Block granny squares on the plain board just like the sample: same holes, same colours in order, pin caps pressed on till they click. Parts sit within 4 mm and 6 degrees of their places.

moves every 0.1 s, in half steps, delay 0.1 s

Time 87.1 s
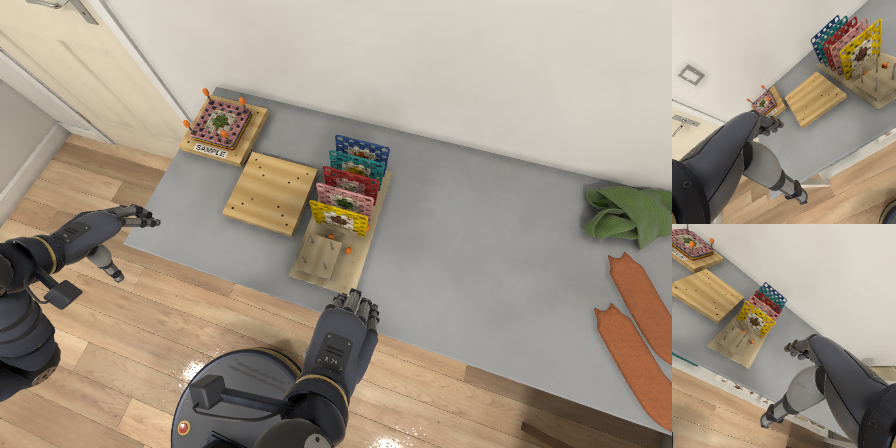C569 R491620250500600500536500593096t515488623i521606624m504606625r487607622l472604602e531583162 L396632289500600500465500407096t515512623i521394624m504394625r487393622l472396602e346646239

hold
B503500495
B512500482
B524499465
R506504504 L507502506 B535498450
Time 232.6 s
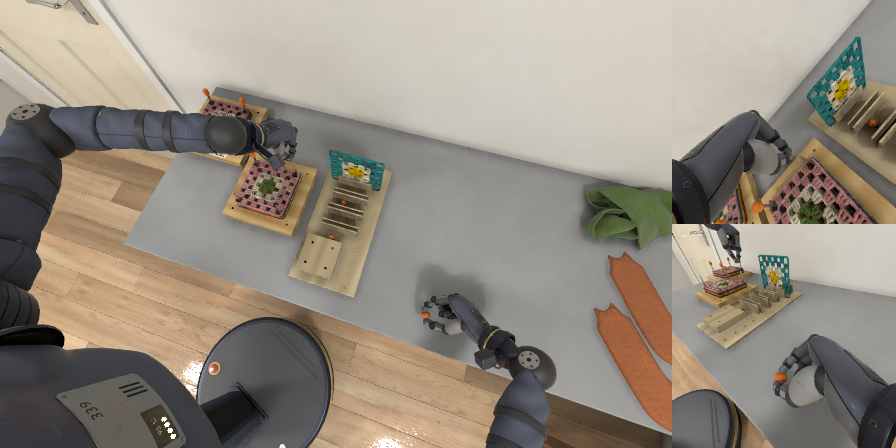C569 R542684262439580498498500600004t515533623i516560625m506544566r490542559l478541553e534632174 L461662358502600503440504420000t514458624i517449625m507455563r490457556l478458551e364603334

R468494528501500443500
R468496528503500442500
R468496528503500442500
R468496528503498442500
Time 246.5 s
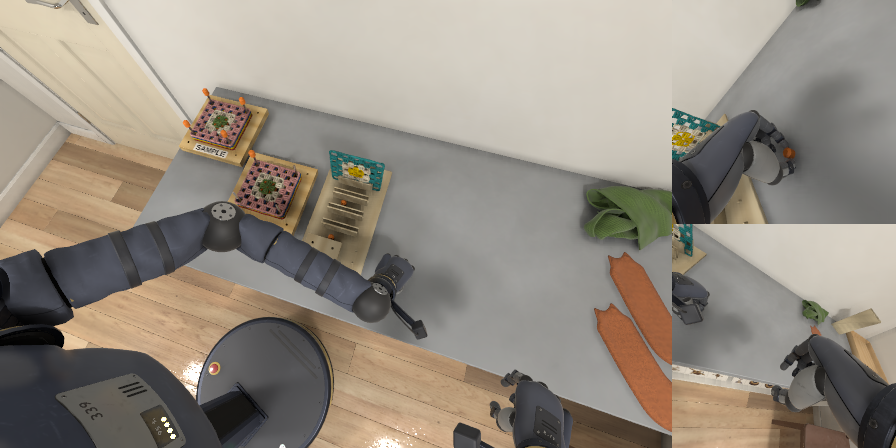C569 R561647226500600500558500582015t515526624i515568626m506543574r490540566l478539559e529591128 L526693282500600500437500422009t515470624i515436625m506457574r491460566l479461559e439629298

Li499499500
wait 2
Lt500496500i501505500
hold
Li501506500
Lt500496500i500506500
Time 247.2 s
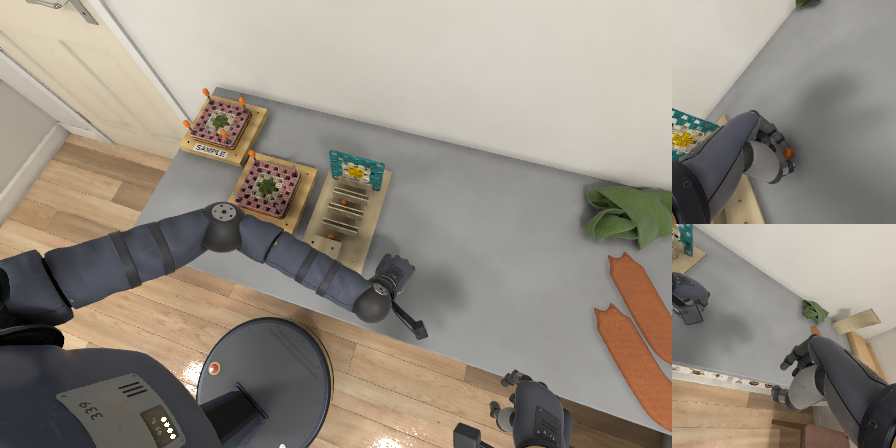C569 R561647226500600500558500582015t515526624i515568626m506543574r490540566l478539559e529591128 L526693282500600500437500422005t515467624i516439626m506457574r491460566l479461559e439629297

Lt500498500i500504499
Lt501494498i501507497m500500498r500499499l500499499
Lt501489496i502511495m500500497r500500497l501500497
Li502510496
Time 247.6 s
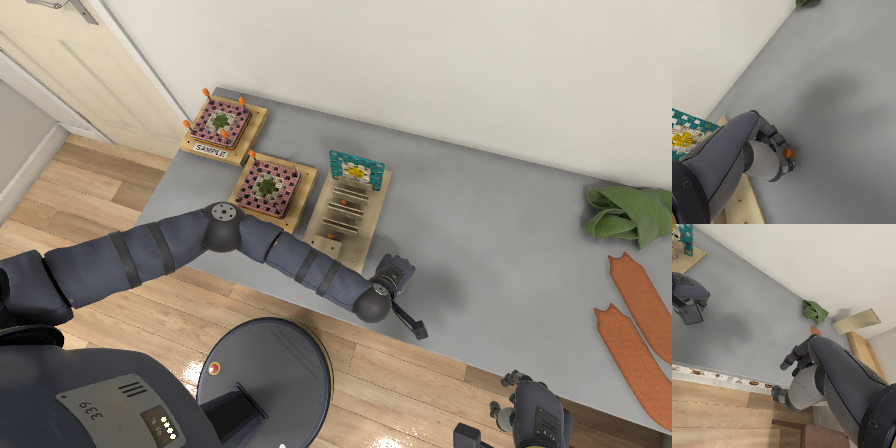C569 R561647226500600500558500582015t515526624i515568626m506543574r490540566l478539559e529591128 L526693282500600500437500422004t515467625i516441626m506457574r491460566l479461559e439629297

Lt501489497m500500497r499500497l501500497
Lm500500497r499500497l501500497
Li501510497m500500497
Lm500500497r500500497l500500498
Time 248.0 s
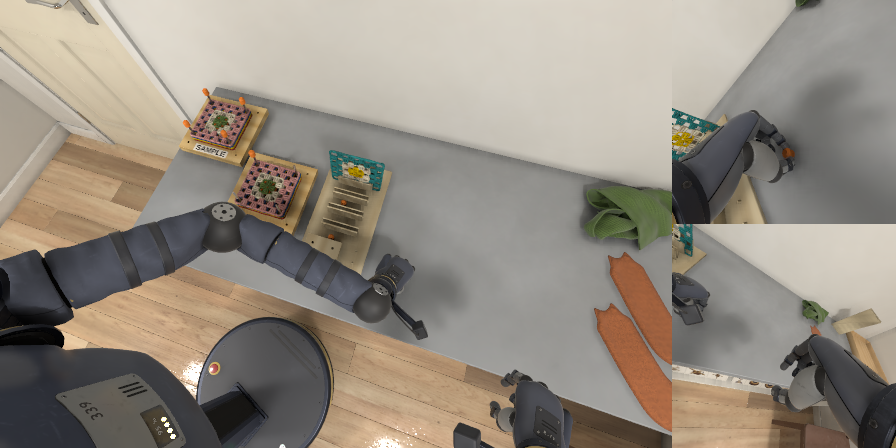C569 R561647226500600500558500582015t515526624i515568626m506543574r490540566l478539559e529591128 L526693282500600500437500422002t515466624i516441625m506456570r490460562l479461556e439629297

hold
L500484500m500500497r500499497l500500498
L499456498
L497422500m500500497r500499498l500499498
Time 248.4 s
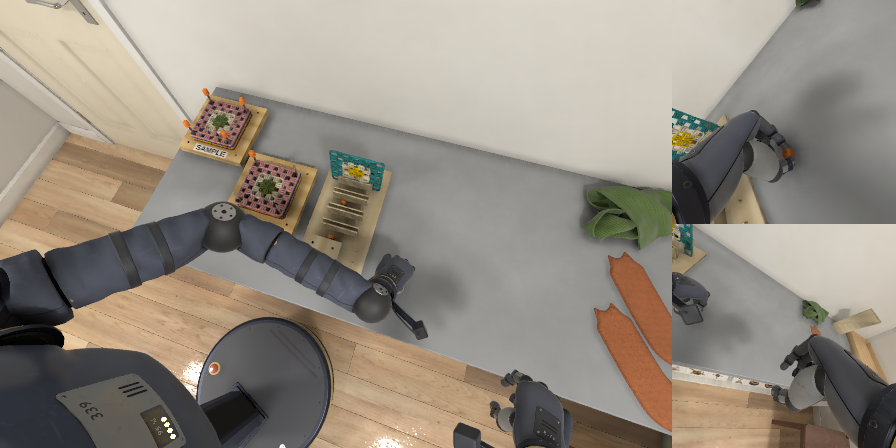C569 R561647226500600500558500582015t515526624i515568626m506543574r490540566l478539559e529591128 L526692282500600500437500422002t515466624i516441625m506456567r490460559l479461553e439628298

L494396500e502454530
L479392516e491450545
L456406544m500499498r500499499l500499499
L433434572
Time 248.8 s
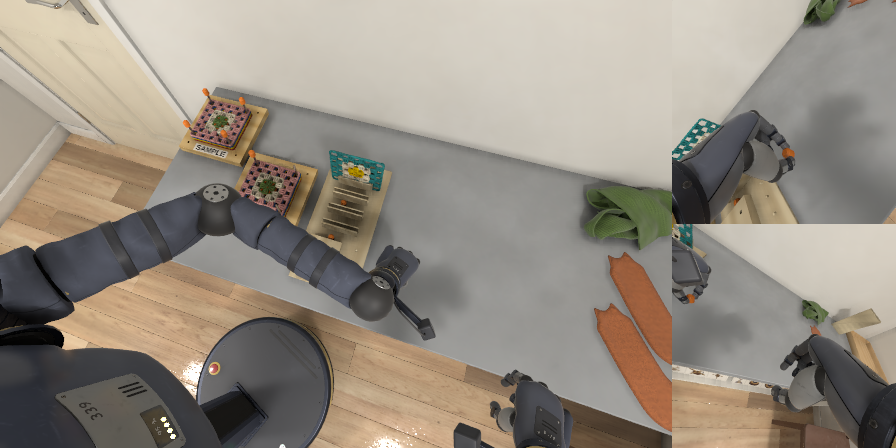C569 R561647226500600500558500582015t515526624i515568626m506543574r490540566l478539559e529592128 L523670284500600500437500422002t515466624i516441625m506456564r490459557l478460552e436618308

L420460591500498500500
L415480600r499498499l500499500e407484573
L416490599500498500500e402484564
L416490599503498500500e397486555
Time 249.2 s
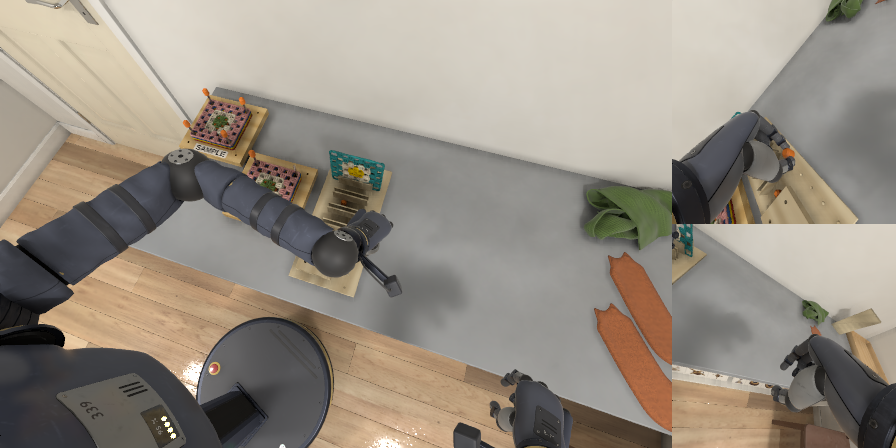C569 R561647226500600500558500582015t515526624i515568626m506543574r490540566l478539559e529591128 L507662304501600501438501421003t515466624i516441625m506455563r490457556l478459551e417615324

L414488599e389486549
L412488603500498500500e387484540
L410490604500498500500e384480532
L410494604500498500500e391480521
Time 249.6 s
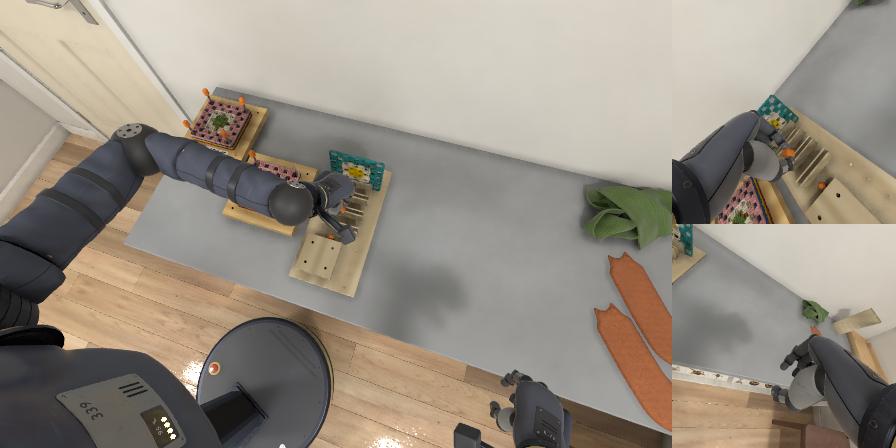C569 R561647226500600500558500582015t515526624i515568626m506543574r490540566l478539559e529591128 L489659326501600502439502421003t515466624i516441625m506455563r489457556l478458551e393612333

L412494600e394478512
L417494593502498499500e403480505
L427490584e418480500
L440498571
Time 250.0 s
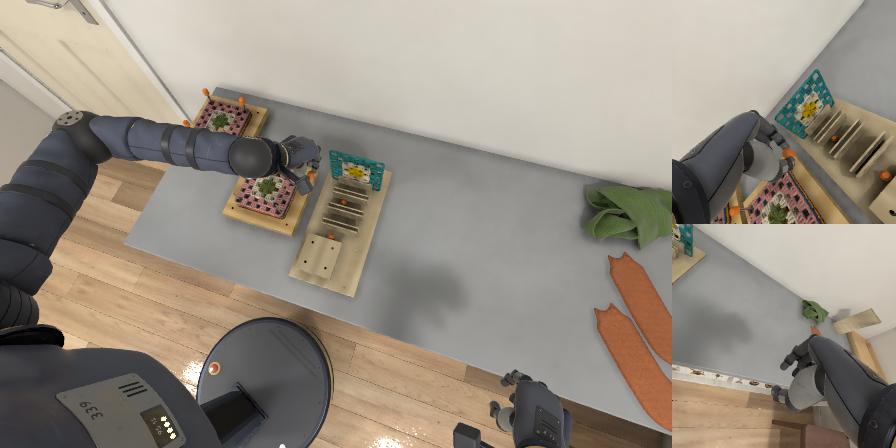C569 R561647226500600500558500582015t515526624i515568626m506543574r490540566l478539559e529591128 L472658344502600502440503420003t515466624i516441625m506455563r489457556l478458551e376608335

L454512556
L468522539
L479522521
L489514509
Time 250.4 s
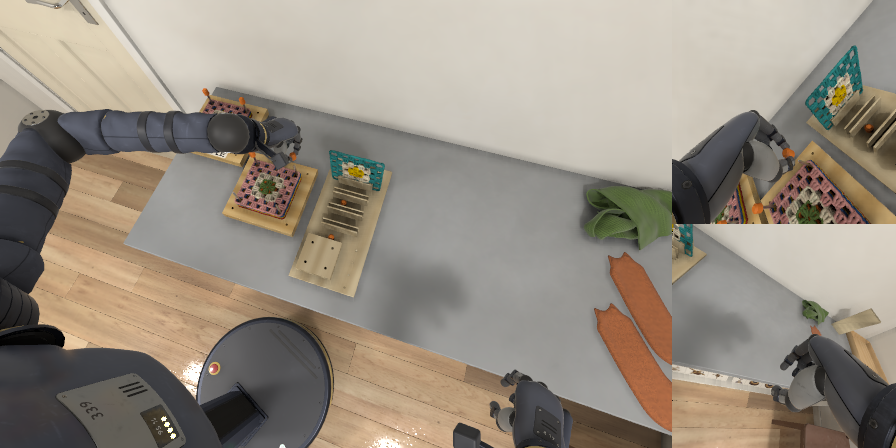C569 R561647226500600500558500582015t515526624i515568626m506543574r490540566l478539559e529592128 L462660358502600502440503420003t515466624i516441625m506455563r489457556l478458551e364607333

hold
L500502500
hold
hold
L503512495
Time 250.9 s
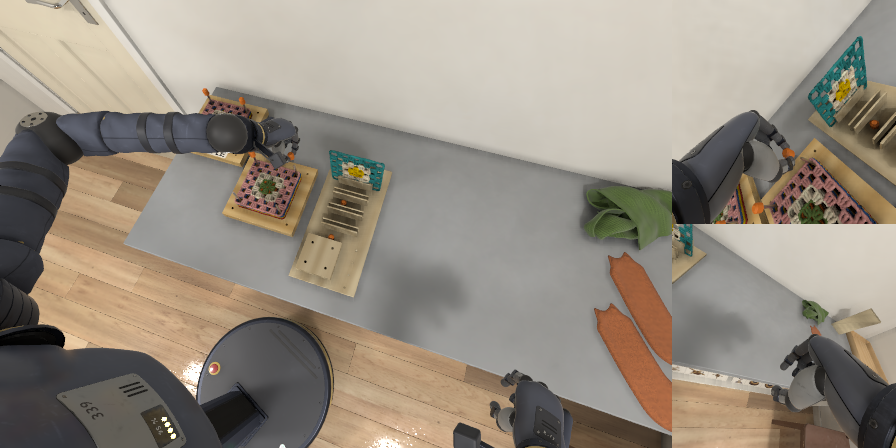C569 R561647226500600500558500582015t515526624i515568626m506543574r490540566l478539559e529592128 L461662358502600502440503420003t515466624i516441625m506455563r489457556l478458551e364607333

L505524490
L505526490
L503518495
L502512496
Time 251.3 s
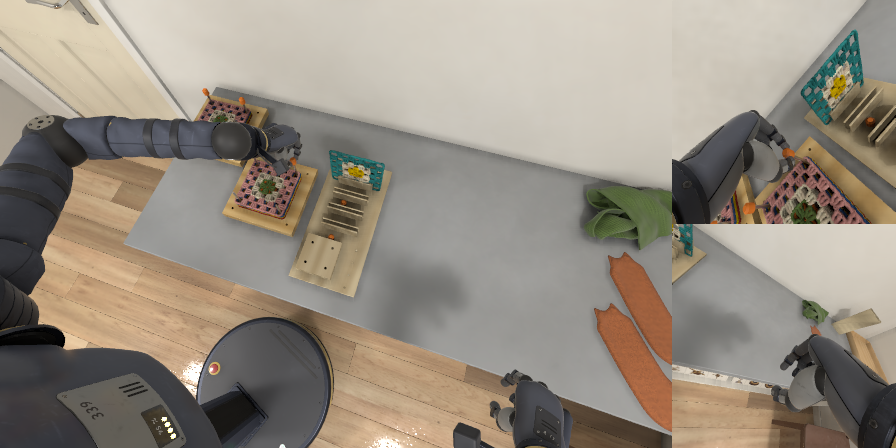C569 R561647226500600500558500582015t515526624i515568626m506543574r490540566l478539559e529592128 L462667357502600502440503420003t515466624i516441625m506455563r489457556l478458551e365610333

L502506499
L500506500
L500508500
L500512500
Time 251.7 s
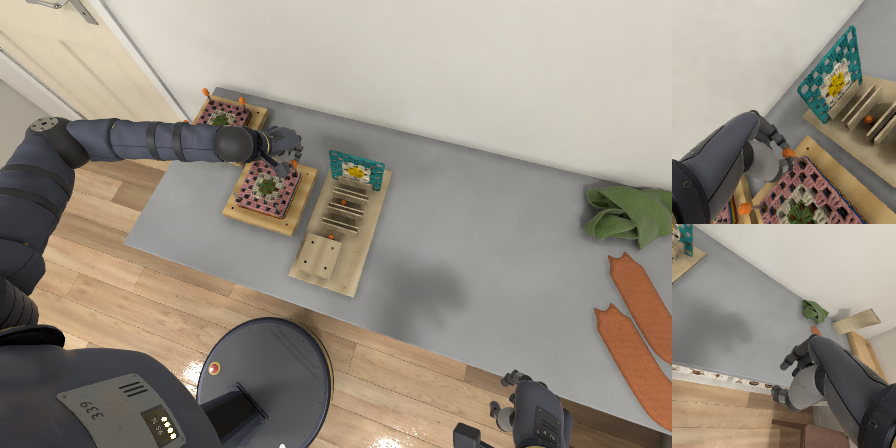C569 R561647226500600500558500582015t515526624i515568626m506543574r490540566l478539559e529592128 L462668356502600502440503420003t515466624i516441625m506455563r489457556l478458551e365610333

L500512500
L497510500
hold
hold
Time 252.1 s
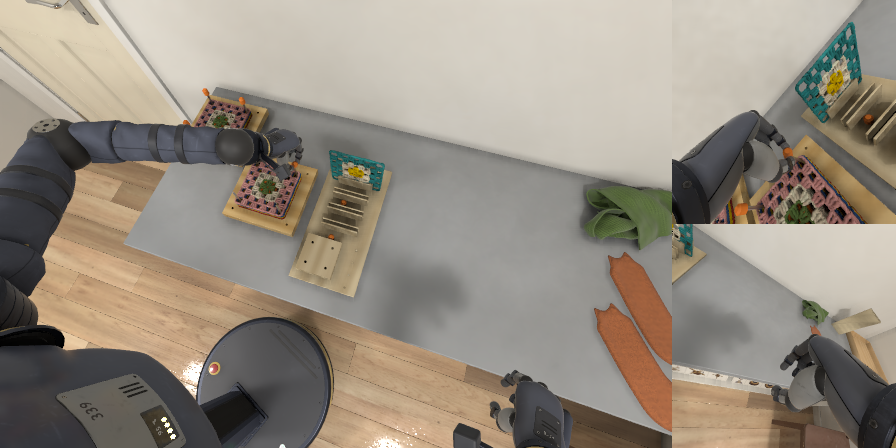C569 R561647226500600500558500582015t515526624i515568626m506543574r490540566l478539559e529592128 L462670356502600503440503420003t515466624i516441625m506455563r489457556l478458551e366611333

hold
L498490501
L498478501
L498470504
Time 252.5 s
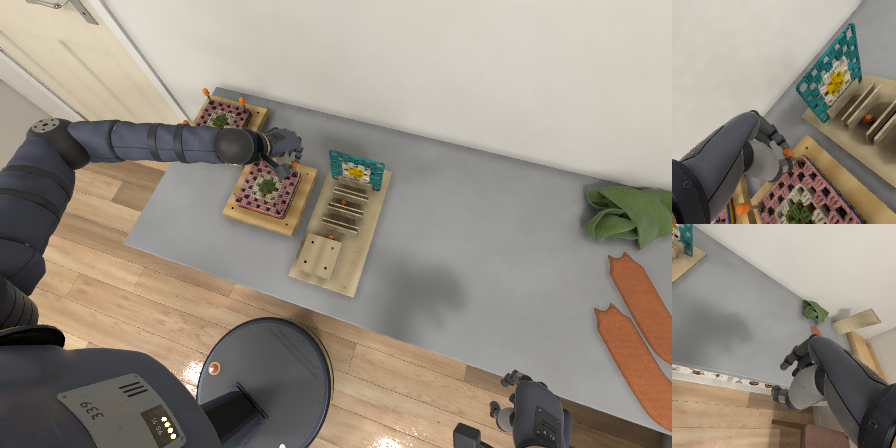C569 R561647226500600500558500582015t515526624i515568626m506543574r490540566l478539559e529592128 L462668357502600503440503420003t515466624i516441625m506455563r489457556l478458551e365611333

L498470504e498480504
L497474505
L497482505
hold
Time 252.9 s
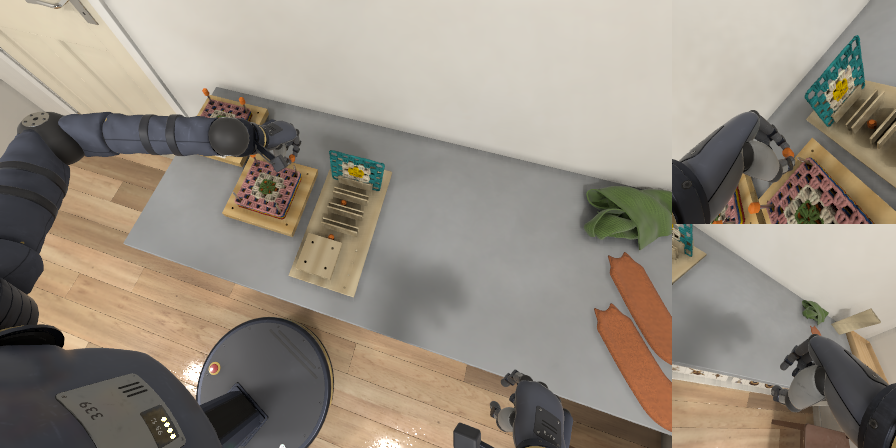C569 R561647226500600500558500582015t515526624i515568626m506543574r490540566l478539559e529591128 L461663357502600503440503420003t515466624i516441625m506455563r489457556l478458551e365607333

hold
hold
L503514497
L503526495
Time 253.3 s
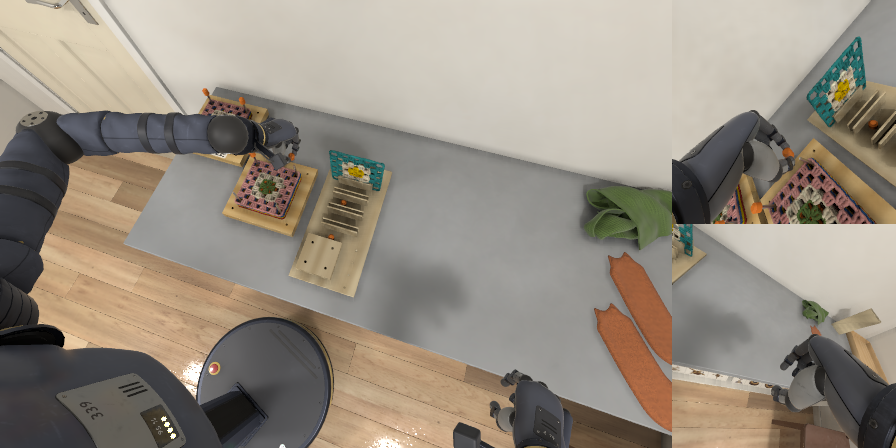C569 R561647226500600500558500582015t515526624i515568626m506543574r490540566l478539559e529591128 L461663358502600503440503420003t515466624i516441625m506455563r489457556l478458551e365607333

L502526493t500489497
L502518496
L500510497
L499506498
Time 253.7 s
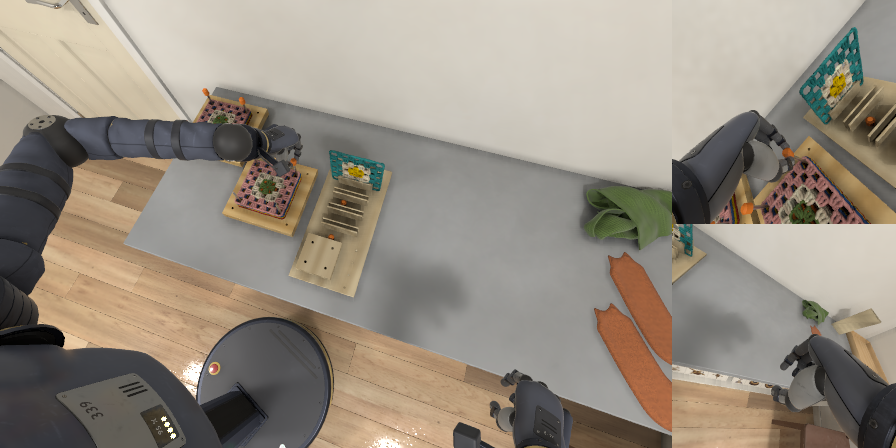C569 R561647226500600500558500582015t515526624i515568626m506543574r490540566l478539559e529591128 L462667357502600503440503420003t515466624i516441625m506455563r489457556l478458551e365609333

L500506500
L498508501
L500510500
L500510500
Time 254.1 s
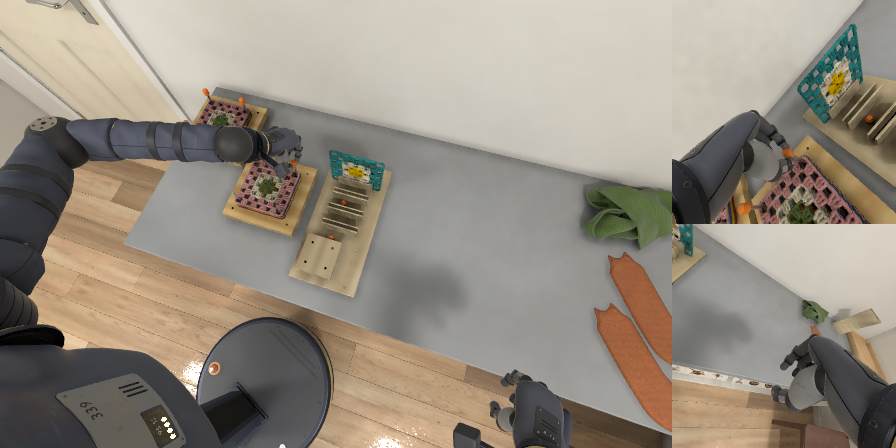C569 R561647226500600500558500582015t515526624i515568626m506543574r490540566l478539559e529591128 L462669357502600502440503420003t514466624i516441625m506455563r489457556l478458551e365610333

L500508500
hold
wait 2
Lt501494498i501505498
L500502500t501500500i500501500
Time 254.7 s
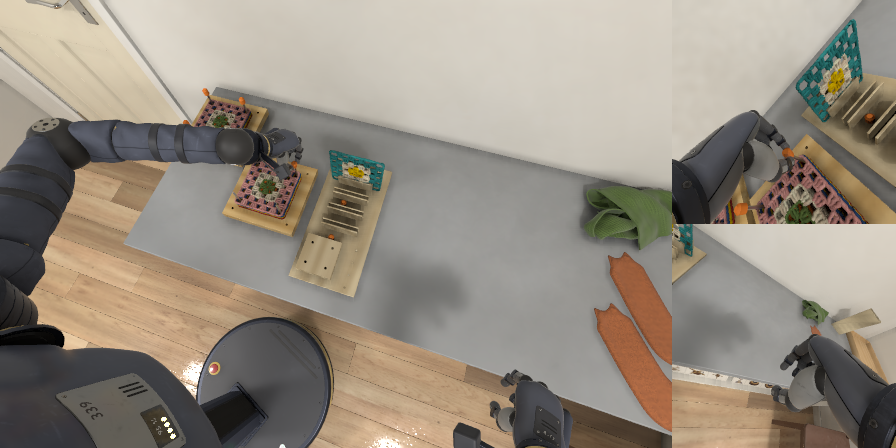C569 R561647226500600500558500582015t515526624i515568626m506543574r490540566l478539559e529591128 L462670357502600502440503420003t514466624i516441625m506455563r489457556l478458551e365611333

Lt500502500i500499500
Lt500503500i500497500
Lt500504500i500496500
Lt500507500i499492500m500500502r500501502l500501501
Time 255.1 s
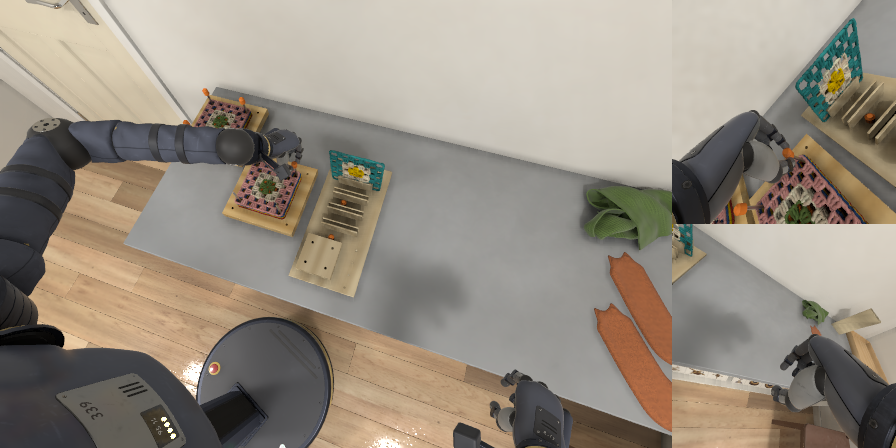C569 R561647226500600500558500582015t515526624i515568626m506543574r490540566l478539559e529591128 L462670357502600503440503420006t515469624i516439625m506455563r489457556l478458551e366611333

Lm500503504r501504503l501502505
Lt500504500m500501507r500501505l501501503
Lm500500504r500501503l501501506
Lm500500503r500499505
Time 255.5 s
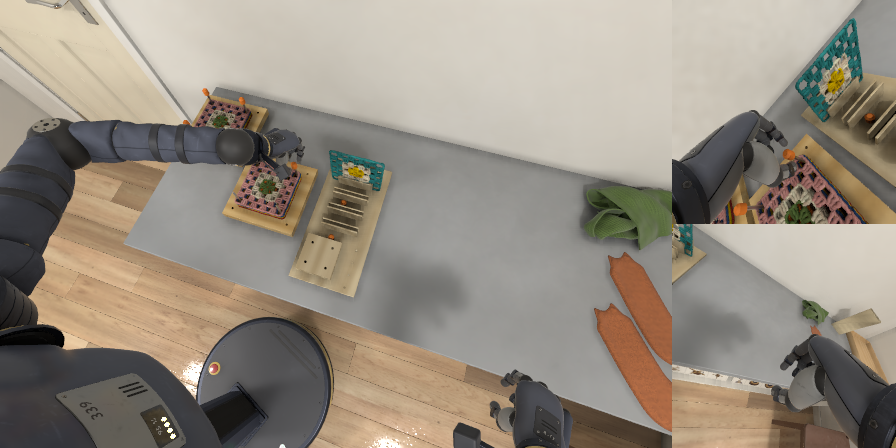C569 R561647226500600500558500582015t515526624i515568626m506543574r490540566l478539559e529591128 L462670357502600503440503420015t515475624i515432625m507457567r490460559l478460554e366611333

Lm500500502r500501505
Lr500501505l500501502
Lm500500502r500500502
Lm500500502r500500501
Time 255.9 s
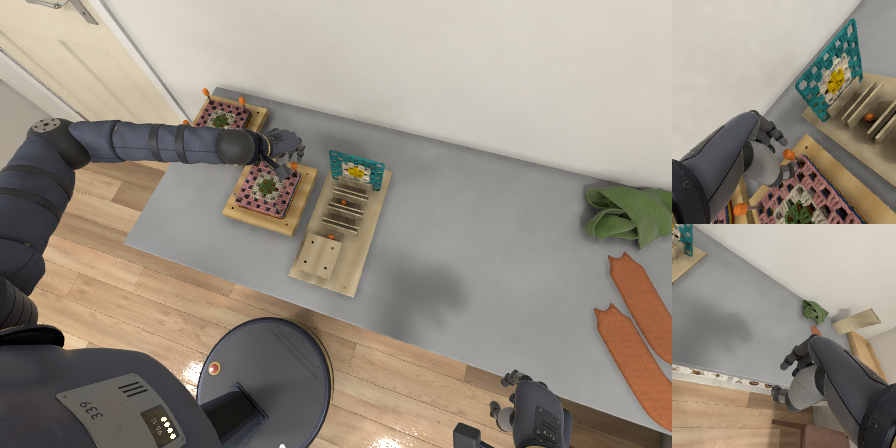C569 R561647226500600500558500582015t515526624i515568626m506543574r490540566l478539559e529591128 L462670357502600502440503420016t515475624i515431625m507457570r490460565l478461559e366611333

Lt500496500i500505500m500499504l501500501
Lt501497499i501504499l501500500
L500502500t501492498i501509498m500499500r500500498l501499499
Lt500496500i500505500m500500501r500500501l500500501
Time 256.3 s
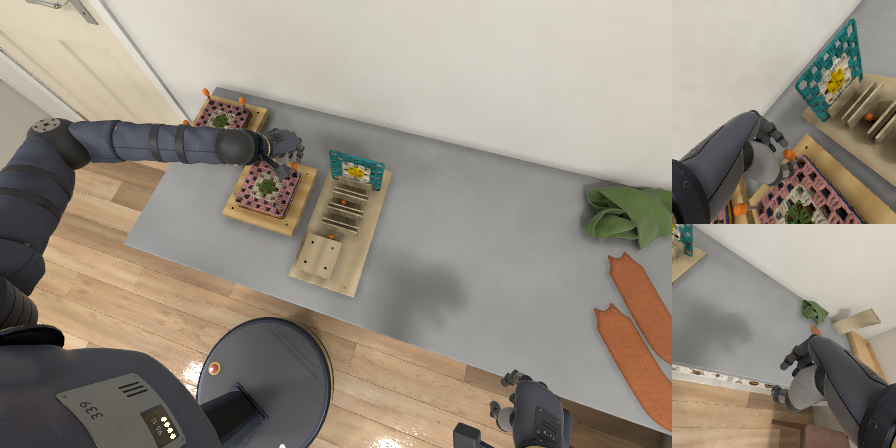C569 R561647226500600500558500582015t515526624i515568626m506543574r490540566l478539559e529591128 L462670357502600503440503420011t515472624i515435625m507456574r490460566l479461559e366611333

Lt500499501i500502501r500500501l500500501
Lt500500501i500501501
Lt500498500i501504500
Lt500496500i500505500
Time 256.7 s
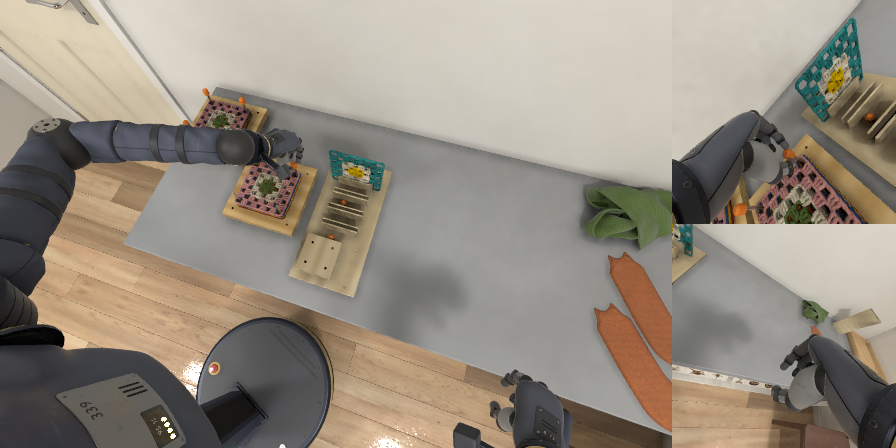C569 R561647226500600500558500582015t515526624i515568626m506543574r490540566l478539559e529591128 L462671357502600503440503420006t515469624i516439625m507457574r490460566l479461560e366611333

Li500505500
L500502500t500497499i500504498l500500499
L498504501t501491497i502510496m500500497r500500497l500500498
L497508500t502484495i503515494l501500497
